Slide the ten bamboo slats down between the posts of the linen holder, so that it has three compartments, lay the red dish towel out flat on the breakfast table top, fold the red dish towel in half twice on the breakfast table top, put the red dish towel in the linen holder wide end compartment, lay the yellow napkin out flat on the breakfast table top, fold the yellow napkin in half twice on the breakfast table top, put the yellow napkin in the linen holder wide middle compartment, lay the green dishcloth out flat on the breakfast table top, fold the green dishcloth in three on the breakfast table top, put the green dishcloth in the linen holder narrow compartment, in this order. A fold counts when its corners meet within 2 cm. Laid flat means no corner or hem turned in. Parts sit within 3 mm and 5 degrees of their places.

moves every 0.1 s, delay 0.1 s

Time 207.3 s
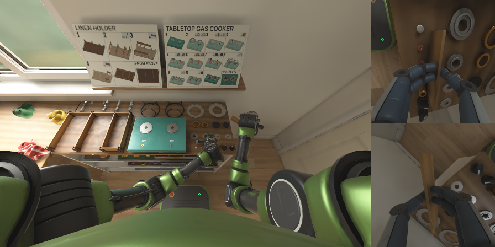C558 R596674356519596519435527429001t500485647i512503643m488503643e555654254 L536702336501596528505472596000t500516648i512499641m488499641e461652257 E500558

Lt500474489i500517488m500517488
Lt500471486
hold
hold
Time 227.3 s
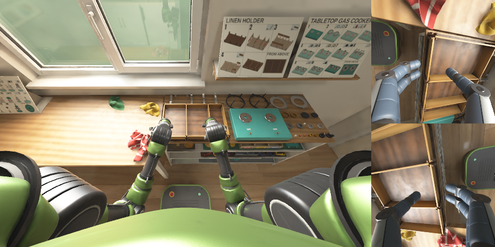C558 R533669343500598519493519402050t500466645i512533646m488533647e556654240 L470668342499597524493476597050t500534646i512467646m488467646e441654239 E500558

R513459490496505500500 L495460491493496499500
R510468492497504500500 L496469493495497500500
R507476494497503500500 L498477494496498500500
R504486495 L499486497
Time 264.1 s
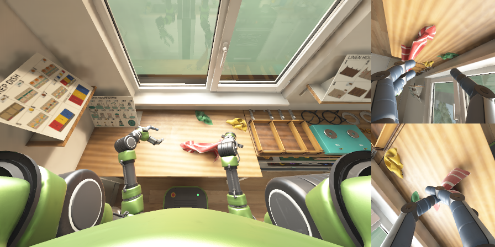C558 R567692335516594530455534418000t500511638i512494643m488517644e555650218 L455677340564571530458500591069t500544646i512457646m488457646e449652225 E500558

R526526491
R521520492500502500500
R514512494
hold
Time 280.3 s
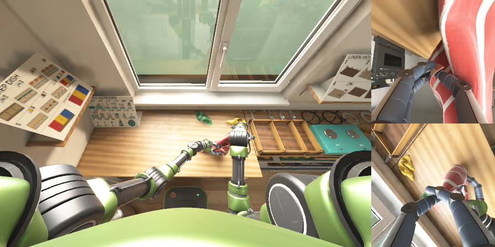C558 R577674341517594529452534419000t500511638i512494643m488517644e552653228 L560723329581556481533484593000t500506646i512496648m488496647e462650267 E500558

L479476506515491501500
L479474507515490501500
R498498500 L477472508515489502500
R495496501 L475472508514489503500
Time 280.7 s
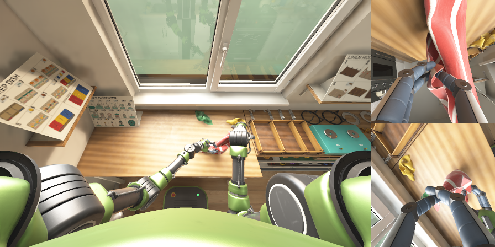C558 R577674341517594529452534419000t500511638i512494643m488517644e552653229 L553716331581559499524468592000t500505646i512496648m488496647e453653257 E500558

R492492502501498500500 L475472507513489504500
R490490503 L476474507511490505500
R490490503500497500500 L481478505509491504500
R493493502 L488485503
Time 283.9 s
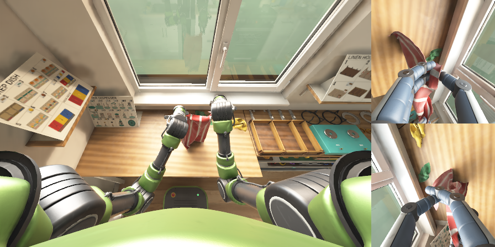C558 R541641361507594534481534408000t500511638i512494643m488517644e549653263 L494649359513586549489452587000t500505645i512497647m488496647e448654252 E500558

R482482508500495500500 L475469512494498507500
R483484508500495500500 L477471512494499506500
R484484507 L478474511494499506500
R484485506500496501500 L480477511494500505500
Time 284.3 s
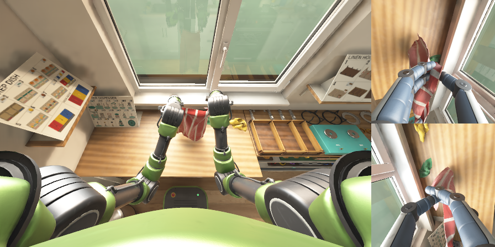C558 R535636364506594534486534407000t500511638i512494643m488517644e547651269 L487640363506590544490457590000t500505645i512497647m488496647e453652262 E500558

R485485505500496501500 L481479510494500505500
R486487505500496500500 L482480509494501505500
R487488504500496500500 L483480507495501505500
R489489504 L484481505495501505500
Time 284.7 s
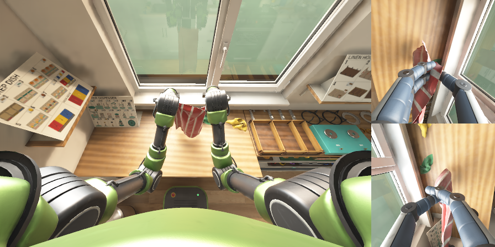C558 R530632366504594534489534407000t500511638i512494643m488518644e544649274 L480633366501593538493463592000t500505645i512497647m488496647e456649272 E500558

L489486503
R496495500
hold
hold
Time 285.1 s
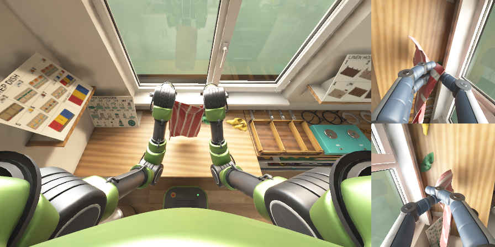C558 R528630367503594534491534406000t500511638i512494643m488518644e543648277 L477629367498594534495466594000t500505645i512497647m488496647e457647278 E500558

hold
hold
hold
hold
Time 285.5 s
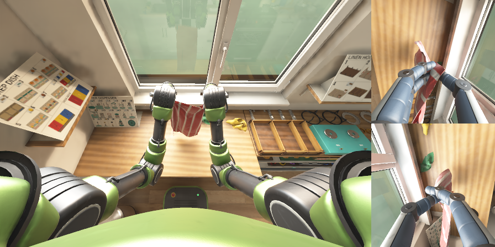C558 R528629367503594534491534406000t500511638i512494643m488518644e543648277 L477629367498594534495466594000t500505645i512497647m488496647e457647279 E500558

hold
hold
L501499498
hold
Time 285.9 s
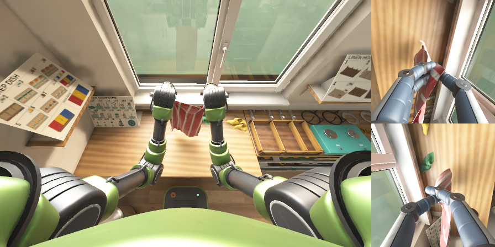C558 R528629367503594534491534406000t500511638i512494643m488518644e543648277 L477629367498594534495466594000t500505645i512497647m488496647e457647278 E500558

hold
hold
hold
hold
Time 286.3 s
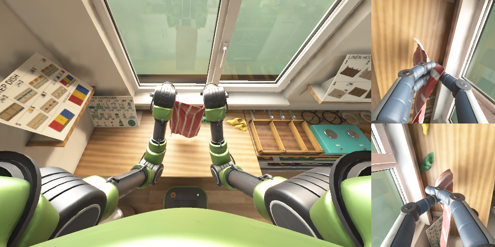C558 R528629367503594534491534406000t500511638i512494643m488518644e543648277 L477629367498594534495466594000t500505645i512497647m488496647e457647278 E500558

hold
hold
hold
hold
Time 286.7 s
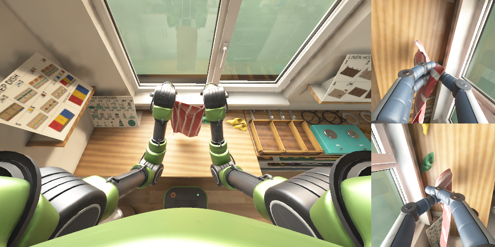C558 R528629367503594534491534406000t500511638i512494643m488518644e543648277 L477629367498594534495466594000t500505645i512497647m488496647e457647278 E500558

hold
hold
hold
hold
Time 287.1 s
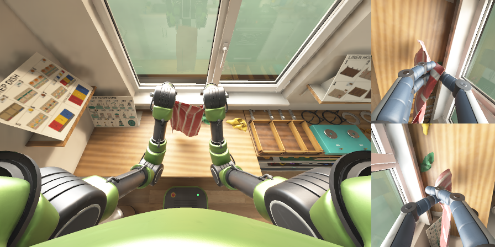C558 R528629367503594534491534406000t500511638i512494643m488518644e543648277 L477629367498594534495466594000t500505645i512497647m488496647e457647278 E500558

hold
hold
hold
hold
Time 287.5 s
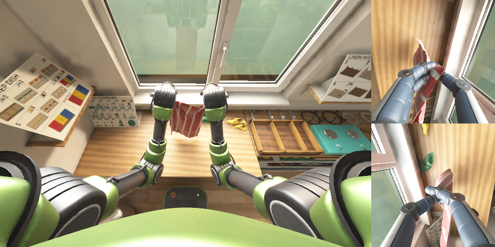C558 R528629367503594534491534406000t500511638i512494643m488518644e543648277 L477629367498594534495466594000t500505645i512497647m488496647e457647278 E500558

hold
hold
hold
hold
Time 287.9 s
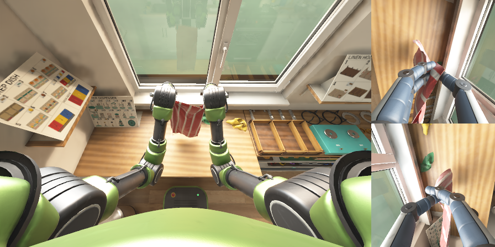C558 R528629367503594534491534406000t500511638i512494643m488518644e543648277 L477629367498594534495466594000t500505645i512497647m488496647e457647278 E500558

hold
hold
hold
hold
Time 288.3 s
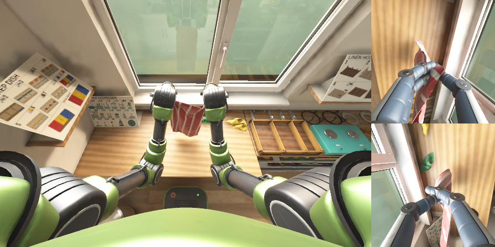C558 R528629367503594534491534406000t500511638i512494643m488518644e543648277 L477629367498594534495466594000t500505645i512497647m488496647e457647278 E500558

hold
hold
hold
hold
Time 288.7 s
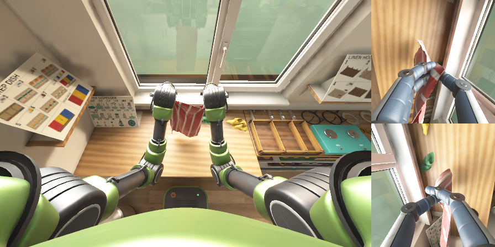C558 R528629367503594534491534406000t500511638i512494643m488518644e543648277 L477629367498594534495466594000t500505645i512497647m488496647e457647278 E500558

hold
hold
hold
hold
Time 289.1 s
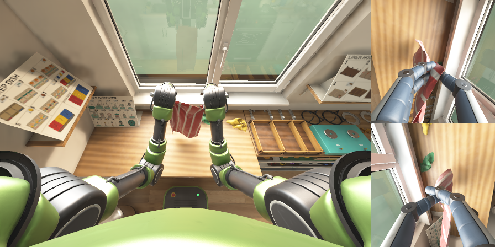C558 R528629367503594534491534406000t500511638i512494643m488518644e543648277 L477629367498594534495466594000t500505645i512497647m488496647e457647278 E500558

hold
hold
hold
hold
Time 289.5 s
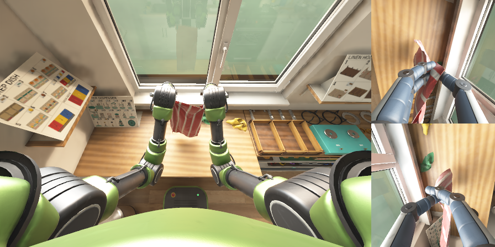C558 R528629367503594534491534406000t500511638i512494643m488518644e543648277 L477629367498594534495466594000t500505645i512497647m488496647e457647278 E500558

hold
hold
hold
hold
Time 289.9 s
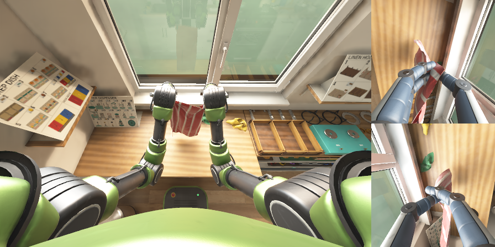C558 R528629367503594534491534406000t500511638i512494643m488518644e543648277 L477629367498594534495466594000t500505645i512497647m488496647e457647278 E500558

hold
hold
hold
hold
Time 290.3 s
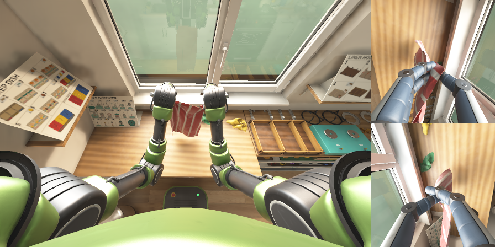C558 R528629367503594534491534406000t500511638i512494643m488518644e543648277 L477629367498594534495466594000t500505645i512497647m488496647e457647278 E500558

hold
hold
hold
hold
B499503500
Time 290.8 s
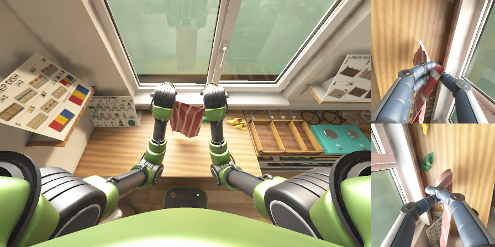C558 R528629367503594534491534406000t500511638i512494643m488518644e543648277 L477629367498594534495466594000t500505645i512497647m488496647e457647278 E500558

B498514499
B495529498
B493543496
B492550496
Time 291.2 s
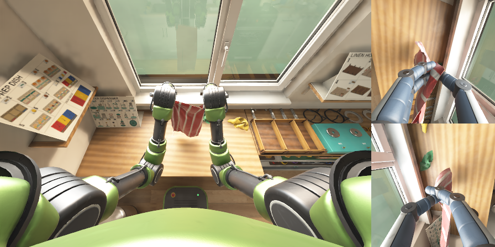C558 R527630366502594534491534406000t500511638i512494643m488518644e539648277 L476629367497594534495466594000t500505645i512497647m488496647e454647278 E500558

B492550496
L497500499 B493543497
B496529498
hold
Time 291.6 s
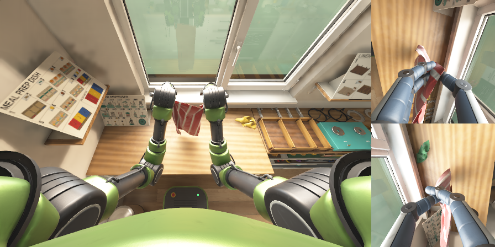C558 R529629367504594534491534407000t500511638i512494643m488518644e548648278 L478629367499594534495466594000t500505645i512497647m488496647e463647279 E500558

R513502501
hold
hold
hold
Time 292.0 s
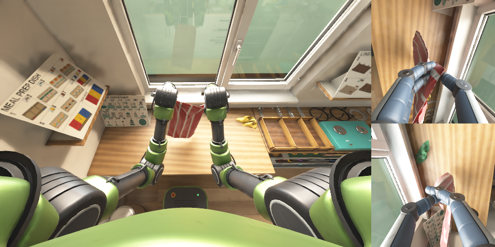C558 R528630367503594534491534406000t500511638i512494643m488518644e541648277 L477629367497594534495466594000t500505645i512497647m488496647e456647278 E500558

hold
hold
hold
hold
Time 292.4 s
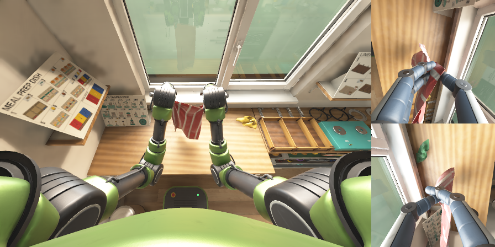C558 R528629367503594534491534406000t500511638i512494643m488518644e543648277 L477629367498594534495466594000t500505645i512497647m488496647e458647279 E500558

hold
hold
hold
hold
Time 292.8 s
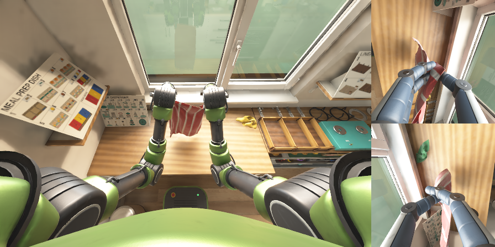C558 R528630367503594534491534406000t500511638i512494643m488518644e542648277 L477629367498594534495466594000t500505645i512497647m488496647e457647278 E500558

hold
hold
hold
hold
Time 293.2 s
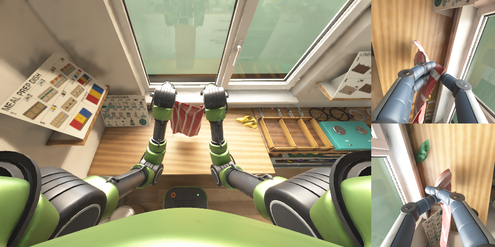C558 R528629367503594534491534406000t500511638i512494643m488518644e543648277 L477629367498594534495466594000t500505645i512497647m488496647e458647278 E500558

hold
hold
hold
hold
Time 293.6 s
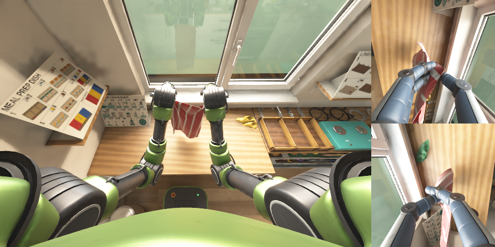C558 R528629367503594534491534406000t500511638i512494643m488518644e543648277 L477629367498594534495466594000t500505645i512497647m488496647e457647278 E500558

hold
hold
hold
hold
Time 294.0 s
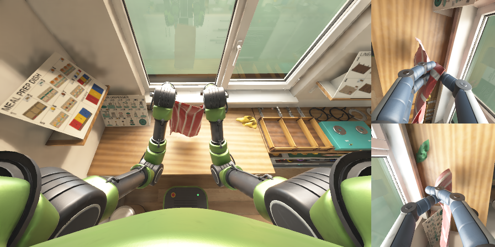C558 R528629367503594534491534406000t500511638i512494643m488518644e543648277 L477629367498594534495466594000t500505645i512497647m488496647e457647278 E500558

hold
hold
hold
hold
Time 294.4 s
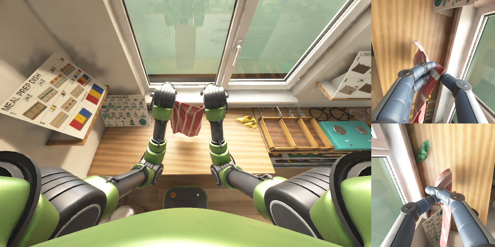C558 R528629367503594534491534406000t500511638i512494643m488518644e543648277 L477629367498594534495466594000t500505645i512497647m488496647e457647278 E500558

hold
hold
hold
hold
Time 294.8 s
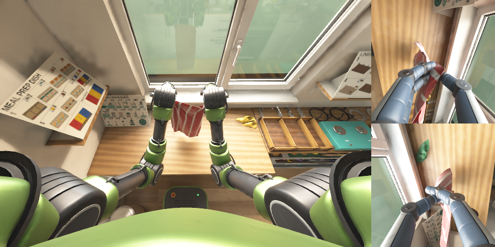C558 R528629367503594534491534406000t500511638i512494643m488518644e543648277 L477629367498594534495466594000t500505645i512497647m488496647e457647278 E500558

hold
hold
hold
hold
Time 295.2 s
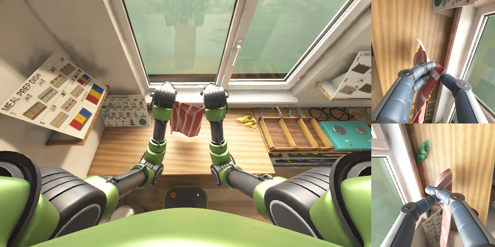C558 R528629367503594534491534406000t500511638i512494643m488518644e543648277 L477629367498594534495466594000t500505645i512497647m488496647e457647278 E500558

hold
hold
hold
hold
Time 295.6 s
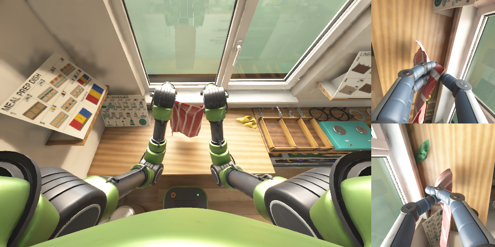C558 R528629367503594534491534406000t500511638i512494643m488518644e543648277 L477629367498594534495466594000t500505645i512497647m488496647e457647278 E500558

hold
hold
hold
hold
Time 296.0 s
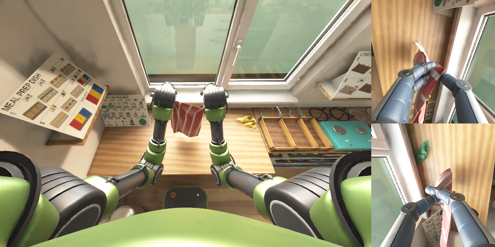C558 R528629367503594534491534406000t500511638i512494643m488518644e543648277 L477629367498594534495466594000t500505645i512497647m488496647e457647278 E500558

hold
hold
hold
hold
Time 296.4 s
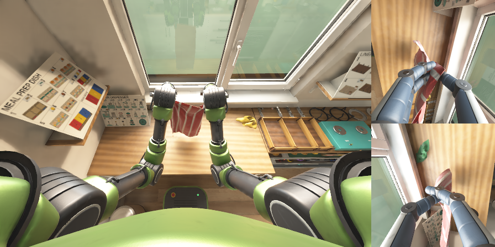C558 R528629367503594534491534406000t500511638i512494643m488518644e543648277 L477629367498594534495466594000t500505645i512497647m488496647e457647278 E500558

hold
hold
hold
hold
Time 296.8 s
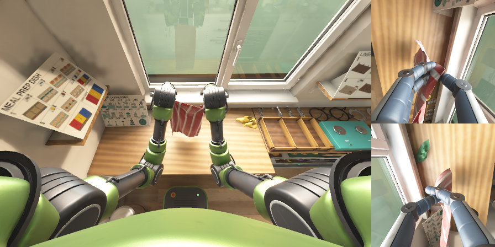C558 R528629367503594534491534406000t500511638i512494643m488518644e543648277 L477629367498594534495466594000t500505645i512497647m488496647e457647278 E500558

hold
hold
R500499503500502501500 L499499503
R500499507500503501500 L499500507
R500498514500506502500 L498500514
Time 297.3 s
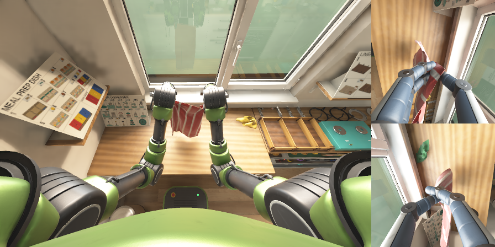C558 R528629367503594534490534407000t500511638i512494643m488518644e543648277 L477629368498594534495466594000t500505645i512497647m488496647e457647279 E500558

R499498519500509503500 L497500519
R499499526501512505500 L496501526
R499498532501514506500 L496501532
R499498535501515506500 L496501535
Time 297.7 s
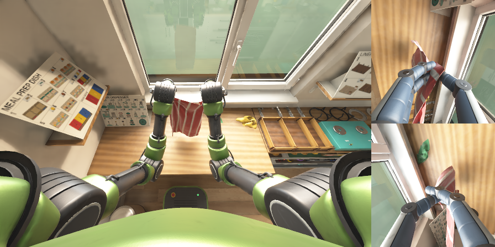C558 R528629373503594534482534408000t500511638i512494643m488517644e541646282 L476629373498594534495466594000t500505645i512497647m488496647e457646282 E500558

R499497536501516506500 L496501536
R499497536501516506500 L497501536
R498497536501516506500 L498501535
R497497535501516506500 L497501534
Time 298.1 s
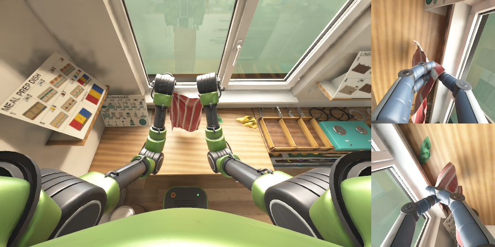C558 R527629385502594534462532413000t500511638i512494643m488517644e539642290 L475630386498594534495466594000t500505645i512497647m488496647e458642289 E500558

R496497535501516506500 L497502533501499500500
R497497536501516506500 L496503533
R497497537501516506500 L496503535
R498497538501516506500 L495501536
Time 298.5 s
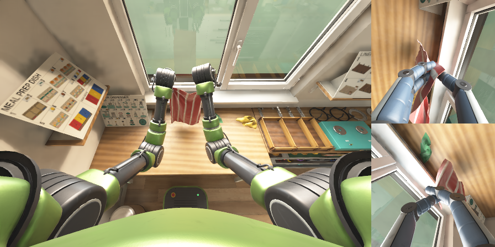C558 R526628397502594534445529421000t500511638i512494643m488517644e536636299 L474631397497594534494466594000t500505645i512497647m488496647e458638295 E500558

R499497538501516506500 L494500536
R500497537501516506500 L493500536
R500497535501516506500 L493500537
R499497534501516507500 L495501536
